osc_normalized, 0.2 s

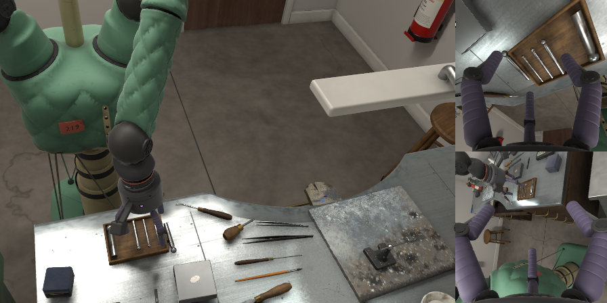R 389 -228 230, 65 58 -49, 50 -81 -29, 102. L 601 90 56, 14 10 -99, -16 -98 -12, 87. Camera 1108 7 873, -61 29 -74, 31 95 11

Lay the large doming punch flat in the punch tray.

[0.000, 0.000, 0.000, 0.000, 0.000, 0.000, -1.00, 0.017, 0.068, 0.008, -0.166, 0.090, 0.122, -1.00]
